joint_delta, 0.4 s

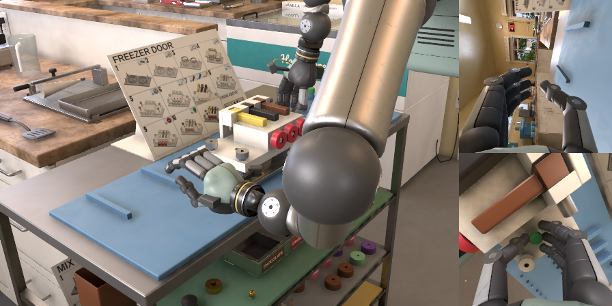R joints 97 33 -120 115 -55 -17 -161, 490 -116 104, 23 10 -97, 84 -52 14, 19, tips 0 -19 145, 23 13 145, 0 18 147, -23 13 145. L joints -29 60 -45 116 67 4 38, 418 352 133, 100 0 0, 0 0 -100, 14, tips 0 17 145, 23 -15 147, 0 -15 147, -23 -15 147. Torso joints 895. Base. Camera -230 930 566, 61 -67 -42, -75 -66 -4

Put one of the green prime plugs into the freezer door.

R493493499484501511494485t500505498i500500500m500491497r500500500 Lt500500500i500500500m500500500r500500500 B500500500
